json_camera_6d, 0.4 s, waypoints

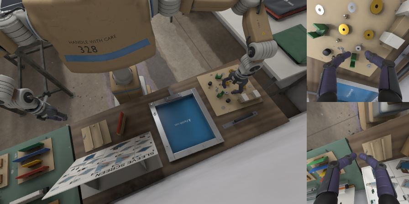R -450 84 737, 7 41 91, 100 -3 -6, 4, tips 0 -11 146, 0 10 146. L 428 -72 853, 6 41 91, 70 64 -33, 34, tips 0 25 146, 0 -25 147. Base. Camera 836, -7 -41 -91
{"right": {"position": [-0.450, 0.084, 0.737], "rotation": [0.002, -0.912, 0.411, 0.998, -0.025, -0.061], "gripper": 0.004, "thumb": [0.000, -0.011, 0.146], "index": [0.000, 0.010, 0.146]}, "left": {"position": [0.428, -0.072, 0.853], "rotation": [0.713, -0.655, 0.251, 0.699, 0.635, -0.328], "gripper": 0.034, "thumb": [0.000, 0.025, 0.146], "index": [0.000, -0.025, 0.147]}, "base": [0.000, 0.000, 0.000]}

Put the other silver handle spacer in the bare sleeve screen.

{"right": {"position": [-0.450, 0.084, 0.737], "rotation": [0.002, -0.912, 0.411, 0.998, -0.025, -0.062], "gripper": 0.005, "thumb": [0.000, -0.011, 0.146], "index": [0.000, 0.010, 0.146]}, "left": {"position": [0.431, -0.066, 0.866], "rotation": [0.717, -0.654, 0.242, 0.694, 0.637, -0.336], "gripper": 0.034, "thumb": [0.000, 0.025, 0.146], "index": [0.000, -0.025, 0.147]}, "base": [0.000, 0.000, 0.000]}
